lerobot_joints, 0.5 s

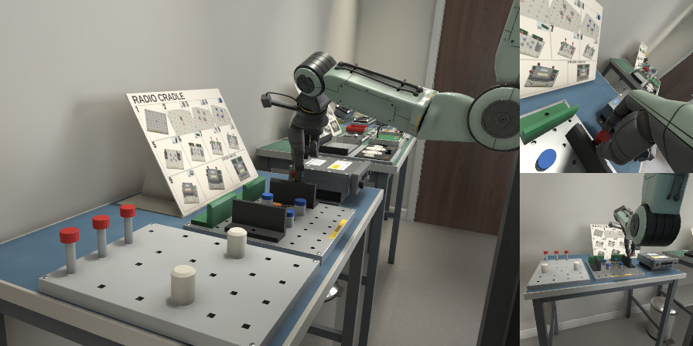R joints 62 0 104 -32 -84 56, 213 -453 919, -1 -1 -100, -50 -87 1, 9, tips 16 36 150, 21 75 150, 8 54 84, -13 50 74. Torso joints 789. Base. Camera 737 384 1157, -44 -87 -24, -90 44 5
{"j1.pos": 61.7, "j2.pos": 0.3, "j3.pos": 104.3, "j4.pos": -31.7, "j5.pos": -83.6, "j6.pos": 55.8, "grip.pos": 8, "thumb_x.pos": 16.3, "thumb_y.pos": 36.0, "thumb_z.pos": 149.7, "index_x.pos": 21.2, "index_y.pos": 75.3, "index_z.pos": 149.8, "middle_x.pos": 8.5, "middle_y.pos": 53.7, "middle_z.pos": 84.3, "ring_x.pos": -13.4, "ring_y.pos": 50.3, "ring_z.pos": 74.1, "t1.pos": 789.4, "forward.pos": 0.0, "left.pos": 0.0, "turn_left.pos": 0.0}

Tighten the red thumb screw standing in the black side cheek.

{"j1.pos": 61.7, "j2.pos": 0.4, "j3.pos": 104.3, "j4.pos": -31.7, "j5.pos": -83.7, "j6.pos": 55.8, "grip.pos": 7, "thumb_x.pos": 4.1, "thumb_y.pos": 38.7, "thumb_z.pos": 148.9, "index_x.pos": 35.9, "index_y.pos": 74.6, "index_z.pos": 149.8, "middle_x.pos": 8.4, "middle_y.pos": 53.7, "middle_z.pos": 84.3, "ring_x.pos": -13.4, "ring_y.pos": 50.3, "ring_z.pos": 73.3, "t1.pos": 789.5, "forward.pos": 0.1, "left.pos": 0.0, "turn_left.pos": 0.0}
